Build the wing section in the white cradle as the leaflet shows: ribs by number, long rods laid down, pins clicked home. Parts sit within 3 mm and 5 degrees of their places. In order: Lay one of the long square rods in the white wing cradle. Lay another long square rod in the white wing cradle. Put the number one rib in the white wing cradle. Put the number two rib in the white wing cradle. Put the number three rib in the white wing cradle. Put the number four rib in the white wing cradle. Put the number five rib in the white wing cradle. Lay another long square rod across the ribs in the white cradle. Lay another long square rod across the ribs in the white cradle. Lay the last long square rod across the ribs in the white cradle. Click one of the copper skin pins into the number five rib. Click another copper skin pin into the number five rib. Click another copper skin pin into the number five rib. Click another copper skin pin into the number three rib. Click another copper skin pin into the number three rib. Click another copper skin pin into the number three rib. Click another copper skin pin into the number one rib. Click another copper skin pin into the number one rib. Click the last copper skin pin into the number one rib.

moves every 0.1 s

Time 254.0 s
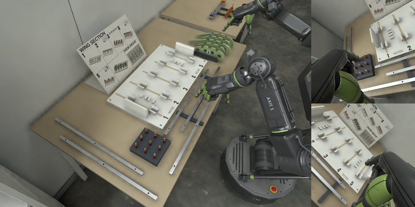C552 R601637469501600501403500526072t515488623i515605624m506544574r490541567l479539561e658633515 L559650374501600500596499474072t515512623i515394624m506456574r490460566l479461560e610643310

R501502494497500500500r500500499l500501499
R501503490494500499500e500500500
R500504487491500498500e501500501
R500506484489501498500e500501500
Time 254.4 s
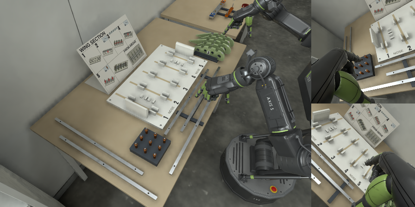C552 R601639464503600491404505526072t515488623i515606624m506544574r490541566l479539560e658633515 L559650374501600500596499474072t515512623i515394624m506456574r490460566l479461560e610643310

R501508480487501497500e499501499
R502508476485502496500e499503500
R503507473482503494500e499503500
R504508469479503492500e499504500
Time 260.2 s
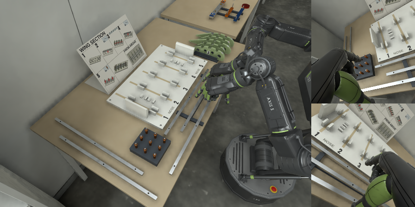C552 R576679419502600504413500549072t515488623i515606624m506544574r490541566l479539560e632633474 L559650374501600500596499474072t515512623i515394624m506456574r490460566l479461560e611642310

hold
hold
R501500501t500501500i500499500 L501500500t500499500i500501500
R501504501t500512501i500489501 L497508496500502500500t500488501i500511501
R501509501t500512501i500488501 L491518491500504500500t500488501i500512501
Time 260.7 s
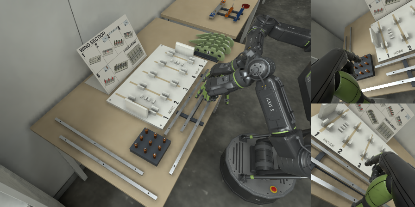C552 R576679419502600503413500549066t515491624i515602625m506544574r490541566l479539560e632633474 L558652374501600500596499473067t515509624i515398625m506456574r490460566l479461560e611643309

R501513500t500515501i500485501 L485528484501505500500t500485501i500515501
R501516500t500513500i500486500 L480536480501506500500t500487500i500514500
R502520501t500513500i500487500 L478541478501508500500t500487500i500513500
R502523501t500513500i500488500 L478542478501508501500t500487500i500512500
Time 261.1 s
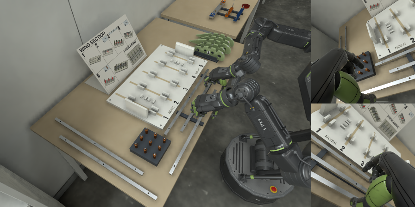C552 R576686418502600504413500549039t515509624i515582625m506544574r490541566l479539560e631637474 L550667366502600501593499464039t515491624i516418625m506456574r490460566l479461560e615651303

R501523502t500512500i500488500 L477542477501508501500t500488500i500512500
R501522501t500510500i500490500 L478542478501507500500t500490500i500510500
R501520501t500508500i500496500 L481545480501506500500t500492500i500504500
R501518501t500502500i500497500 L485546485501505501500t500498500i500503500
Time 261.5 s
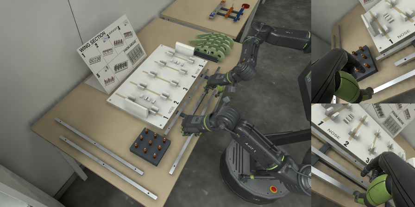C552 R576695419502600503413500549021t515521624i516571625m506543574r490541566l479539560e631643474 L541683357502600503589499455021t515479624i516429625m506457574r490460566l479461560e619659300

R501515501i499500500 L491543490500504501500i499500500
R502512501t500504499i500494499r500500499l500500499 L496537495t500496499i500506499r500500499l500500499
R502509501t500501500i499500500r500499500 L500528499t500499500i499500500r500500499l501500500
R502507501t501508499i501492499m500500499r500500499l500500499 L501520501t501492499i501508499m500500499r500500499l500500499
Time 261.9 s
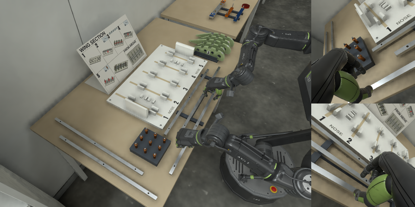C552 R576702419502600503413500549016t515525624i515568625m506543574r490540566l479539559e631647474 L537703353502600503587500450016t515475624i515432625m506457574r490460566l479461559e621664299

R501503501t500499500i500501500m500500501r500500501l500500501 L501510501t500501500i500499500m500500501r500500501l500500501
Rt500507499i500493499m500500499r500500499l500500499 Lt500501500m500500501
Rt499497501i499503501m500500501r500500501l500500501
hold
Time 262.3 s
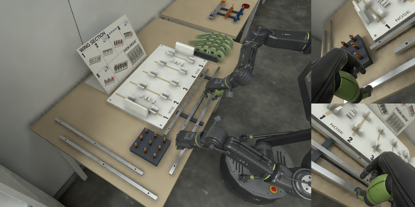C552 R576703419502600503413500549010t515529624i515565625m506543573r490540566l479539559e631647474 L537706353502600503587500451016t515475624i516432625m506457575r490460567l478461560e621666299

Rl500500501
Rt500498500
Rr500500499 L502497501
L503497502
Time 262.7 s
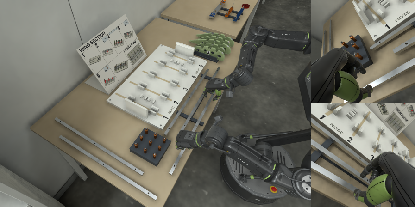C552 R576703419502600503413500549016t515525625i515569626m506543574r490540566l478539560e631647474 L537705353502600503587500451016t515475624i516431625m506457575r490460567l478461560e621666299

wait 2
L501498500
hold
R501503500 L501502501
R500511499e499502496 L501511501
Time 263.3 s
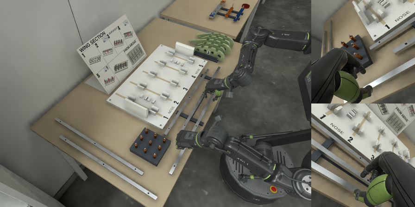C552 R576705418502600503413500549016t515525624i515569626m506543574r490540566l478539560e631648474 L537706353502600503587500451016t515475624i516431625m506457575r490460567l478461560e621666299

R500519498e499508494 L501519502e501505501
R500523498e499513494 L501524501
R501522499 L501522501
R501518501 L502519502500501500500
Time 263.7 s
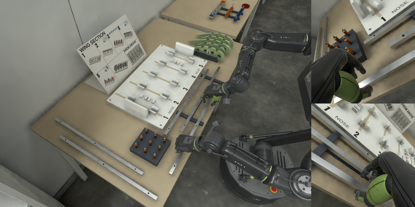C552 R576714417502600503413500549016t515525624i515569626m506543574r490540566l478539560e631652472 L537717354502600503587500451016t515475624i516431625m506457575r490460567l478461560e622669299

R501512501 L501512501
R502509501 L501508500
R502506500 L502506500
R501503500
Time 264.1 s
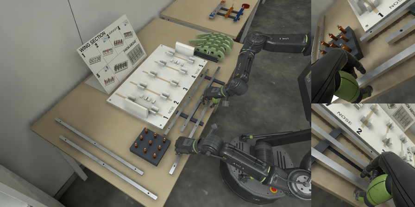C552 R576718417502600503413500549016t515525624i515569626m506543574r490540566l478539560e631655472 L537720354502600503587500450016t515475624i516431625m506457575r490460567l478461560e622670300

hold
L501498501
R501498501
hold
hold
hold
R501498501
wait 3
Rt500506500i500494500 Lt500496500i500503500
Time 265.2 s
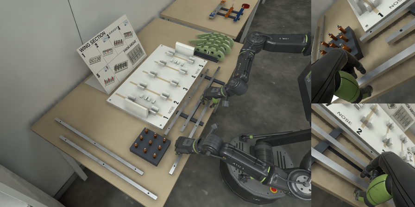C552 R575718418502600503413500549016t515525624i515569626m506543574r490540566l478539560e631655472 L537720354502600503587500450016t515475624i516431625m506457575r490460567l478461560e622671300

hold
Ri500493500 Lt500496500
Rt500505500i500493500 Lt500497500i500503500
Rt500505500i501493500 Lt500497500
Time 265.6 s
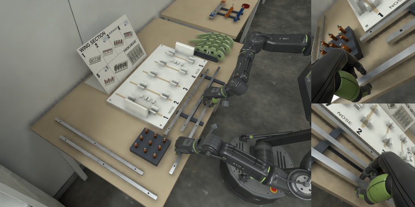C552 R575718418502600503413500549006t515531625i515561626m506543574r490540566l478539560e631655472 L537720354502600503587500450010t515471624i516434625m506457575r490460567l478461560e622671300

Rt500505500i501493500 Lt500497500i500503500
Rt501502499i501495498 Lt500497500i500503500
Rt501510496i502488495m500500498r500500499l501500498 Lt500497500i500503500
Rt502518493i503481492m500500497r500500497l501500497 Lt499497500i499499500
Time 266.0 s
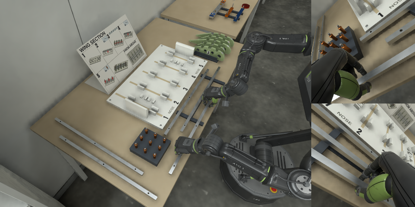C552 R575718418502600503413500549003t515532624i516557626m506543574r490540566l479539560e631655472 L537720354502600503587500450005t516467624i516437625m506457575r490460567l478461560e622671300

Rt502523492i504479491 Lt499497500
Rm500500497r500500497l501500497 Lt499497500
Rm500500497r500500497 Lt500497500
Rt502521492m500500497l500500498 Lt501500500r500500499
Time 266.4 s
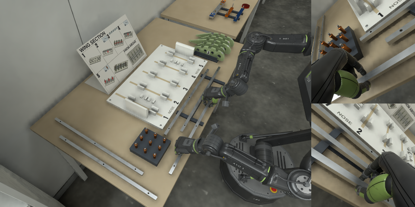C552 R575718418502600503413500549002t515533624i516557625m506544570r490540562l479539556e631655472 L537720354502600503587500450003t515464624i515436625m506456575r490460567l478461560e622671300

Rm500500497r500500497l500500498 Lt501496499i501505499m500500499l501500499
Lt501489496i502512497m500500497r500500497l501500497
Rm500500497r500501497l500501498 Lt502481492i503519493r500500497
Lt502481492i503519493m500500497r500500497l501500497
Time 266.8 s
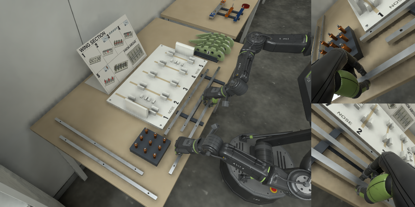C552 R575718418502600503413500549002t515534624i516557625m506544567r491540558l479540553e631655472 L537720354502600503587500450000t515462623i516438625m506456572r490460564l479461557e622671300

Rm500500497l500501498 Lm500500497r500500497l501500498
R501496501m500500497r499501499 L501496501m500500497r500500497l500500498
R501489501 L501489501m500500497r500500497l500500498
R501480501m500501498r499501499l500501499 L501479501m500500497r500500497l500500498
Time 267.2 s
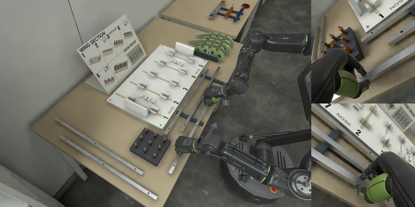C552 R575717418502600503413500549002t515534624i516557626m506544564r490541557l479540552e631654472 L537719354502600503587500450000t515462623i516438625m506456569r490460561l479460555e622670300

R502469500 L502468501
R502460500e499477501 L502459501m500500497r500499498l500499498
R501452501r500502499e500472501 L501451502e496493502
R498451506e501474503 L499451506500499500500m500500497r500499498l500499498e491482505
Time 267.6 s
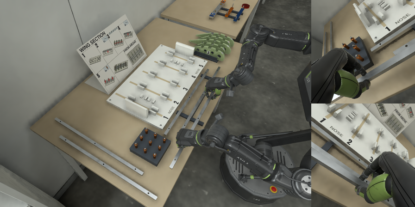C552 R575698418502600503413500549002t515534624i516557626m506545563r490543556l478541551e631645473 L537701354501600503587500450000t515462623i516438625m506456565r490460558l478459552e621666299

R491462517500499500500e503483509 L494462515500498500500
R485477524499497500500e504489513 L490474521500497500500
R485491525499497500500 L491490521m500499499r499499499l500499499
R489497518 L493495515499498500500
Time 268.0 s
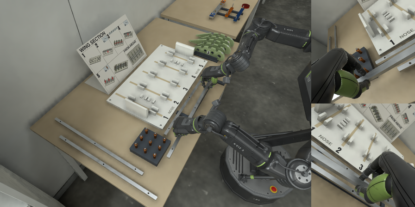C552 R570690426502600503412500547002t515534624i516557626m506545563r490543556l478541551e632640479 L533692361502600503588500453000t515462623i516438625m506456563r490459557l478459551e615661305

R496498508
L501497501500500501500r500498500
hold
hold
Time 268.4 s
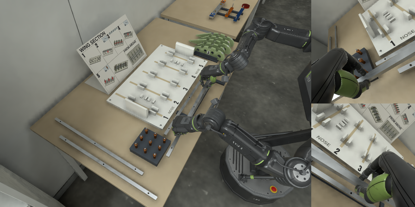C552 R568690428502600503412500547002t515534624i516557626m506545563r490543556l478541551e633640480 L532692362502600503589500454000t515462623i516438625m506455563r490457556l478458551e614661307

hold
hold
R501500501
R502500501 L501498501
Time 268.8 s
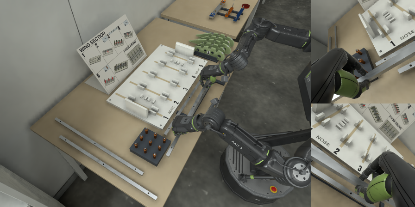C552 R568691428502600503412500547002t515534624i516557626m506545563r490543556l478541551e633640480 L532692362502600503589500453000t515462623i516438625m506455563r490457556l478458551e614661307

hold
hold
R494499511500498500500 L497498509500499500500
R486499522499497501500 L492497518500497500500
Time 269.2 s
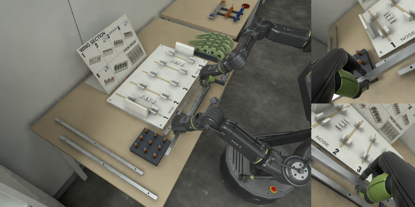C552 R566691430501600503411500545002t515534624i516557626m506545563r490543556l478541551e633640481 L531692365502600503589500454000t515462623i516438625m506455563r490457556l478458551e613661308

R478499535499496501500 L487497529499496501500
R473499542499495500500 L484497536498495501500
R470499546498495500500e506502513 L482496540499494501500
R469499546498495501500 L482496539499494501500
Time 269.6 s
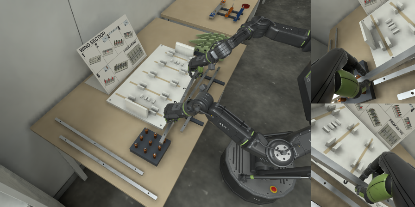C552 R553691448502600501408501539002t515534624i516557626m506545563r490543556l478541551e635642487 L523692380501600501592500462000t515462623i516438625m506455563r490457556l478458551e606660322

R473498541499495502500 L484496534499495501500
R478499534499495502500 L487495528499496501500
R483498526 L491497522499497501500t503482493
R488498519500498501500 L494497516499498501500
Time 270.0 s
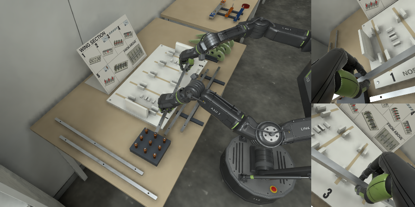C552 R544692460500600500406500534002t516534624i516557626m506545563r490543556l478541551e636644489 L517691390501600500594499466000t516462623i516438625m506455563r490457556l478458551e601657338

R495498510 L497497507
hold
L502499499
L502499499
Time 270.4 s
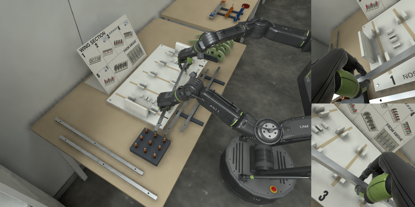C552 R542691462500600500406500533002t516534624i516557626m506545563r490543556l478541551e636644488 L516691392500600499594500467000t516462623i516439625m506455563r490457556l478458551e601656341

R501499501500500500500 B501500499
B507499494
B517497485
B529494475
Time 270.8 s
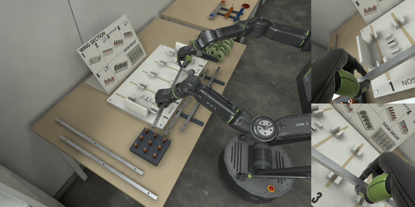C552 R541691468499600500407499536002t516534624i516557626m506545563r490543556l478541551e635644491 L513690399500600500593500464000t516462623i516439625m506455563r490457556l478458551e597656344

B538492468
R499501504 B543491464
B544491463
B539492467
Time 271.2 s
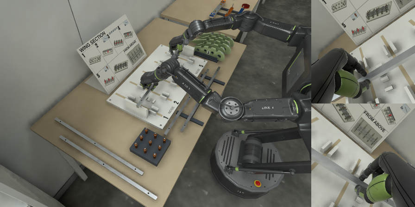C552 R531692495500600500411500545002t516534624i516557626m506545563r490543556l478541551e629644506 L496692429500600499589499454000t516462623i516439625m506455563r490457556l478458551e576656364

B531494473
B520496483
hold
hold
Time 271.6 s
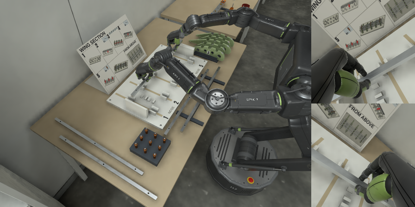C552 R529692506500600500413500549002t516534624i516557626m506545563r490543556l478541551e627644515 L491691441500600499587499451000t516462623i516439625m506455563r490457556l478458551e566656374

R504499497 L504499497 B500500500
R502510499 L504509498500500501500
R499525502500499501500 L502524500499499501500
R500537502 L501535500
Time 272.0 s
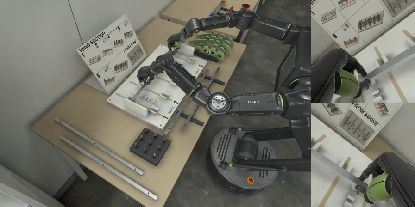C552 R530698505499600500412499548002t516534624i516557626m506545563r490543556l478541551e627647515 L492698440499600499587500451000t516462623i516439625m506455563r490457556l478458551e566659373

R502539502 L502538500
R503535500 L503535499
R502528500 L503528498
R502519500 L502518499
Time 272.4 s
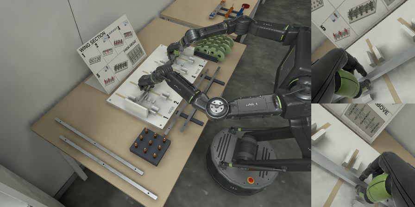C552 R530713505499600500412499548002t516534624i516557626m506545563r490543556l478541551e627655514 L493712440499600499587500451000t516462623i516439625m506455563r490457556l478458551e568666373

R502513501 L501512500
R502509501e499504497 L501508500
R502507500e499502497 L502507499
R502504500e498501497
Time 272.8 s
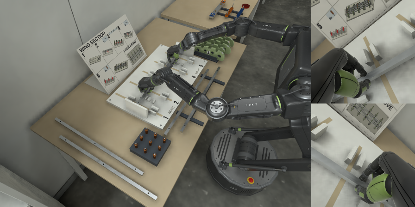C552 R530717505498600500412499548002t516534624i516557626m506545563r490543556l478541551e627657514 L492716440499600499587501451000t517459623i516439625m506455563r490457556l478458551e568668373

hold
Lt500489496i502513495
Lt500488495i502515494
hold
R503498498 L502502498500500500500
R504497497501501500500 L502501496501500500500
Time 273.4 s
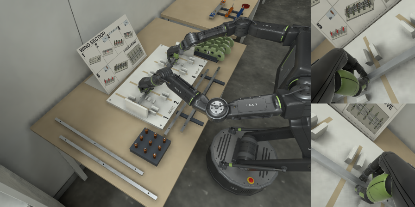C552 R530717505498600500412499548002t516534624i516557626m506545563r490543556l478541551e627657514 L492715440498600499587501451000t516455622i516442624m506455563r490457556l478458551e568669373

hold
hold
R503487498 L502490497
R503475498 L502478497
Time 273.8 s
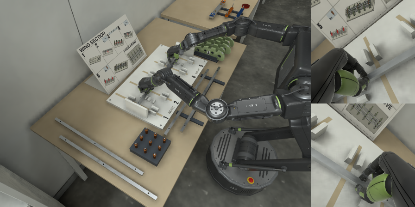C552 R530716505498600501413498549002t516535624i516558626m506545563r490543556l478541551e627656514 L492715440498600500587501451000t516455622i516442624m506455563r490457556l478458551e568669372

R503461498 L503462497500500500500
R503454499 L503454498e494477501
R502456499 L501455499
R501462500 L500461500
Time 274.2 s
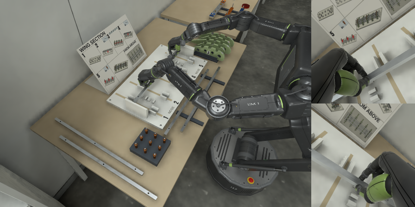C552 R531699504498600501413498549002t516535624i516558626m506545563r490543556l478541551e627649516 L493698439498600500587502451000t517456622i516442624m506455563r490457556l478458551e566661371

R501470500 L501469500
R501478500e498487497 L502477500
R502488500 L502487500
R502494500
